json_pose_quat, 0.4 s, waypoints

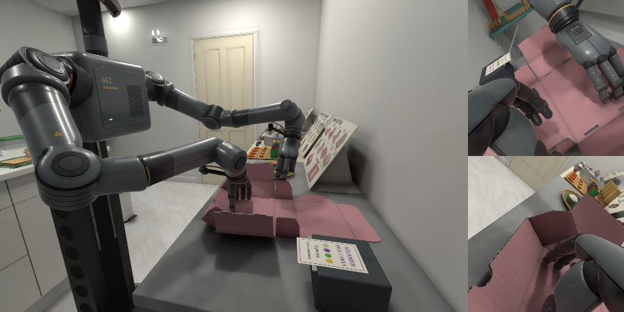R 484 37 17, 1 2 -100, 2 100 2, 90, tips 17 -6 124, 28 99 125, 6 102 124, -17 99 121. L 631 134 98, -13 0 -99, 2 100 0, 47, tips 17 -15 123, 26 -78 125, 6 -79 124, -13 -40 67. Base. Camera 637 -622 362, -23 94 -25, 97 23 -2
{"right": {"position": [0.484, 0.037, 0.017], "rotation": [0.005, 0.009, 1.000, 0.009], "gripper": 0.090, "thumb": [0.017, -0.006, 0.124], "index": [0.028, 0.099, 0.125], "middle": [0.006, 0.102, 0.124], "ring": [-0.017, 0.099, 0.121]}, "left": {"position": [0.631, 0.134, 0.098], "rotation": [0.067, -0.009, -0.998, -0.001], "gripper": 0.047, "thumb": [0.017, -0.015, 0.123], "index": [0.026, -0.078, 0.125], "middle": [0.006, -0.079, 0.124], "ring": [-0.013, -0.040, 0.067]}, "base": [0.000, 0.000, 0.000]}

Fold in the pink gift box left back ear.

{"right": {"position": [0.484, 0.034, 0.007], "rotation": [-0.001, 0.009, 1.000, 0.005], "gripper": 0.092, "thumb": [0.017, -0.007, 0.124], "middle": [0.006, 0.103, 0.125], "ring": [-0.018, 0.100, 0.121]}, "left": {"position": [0.634, 0.133, 0.076], "rotation": [0.069, 0.018, -0.997, 0.003], "gripper": 0.033, "thumb": [0.018, -0.027, 0.122], "index": [0.026, -0.072, 0.124], "middle": [0.006, -0.073, 0.123], "ring": [-0.013, -0.040, 0.066]}}
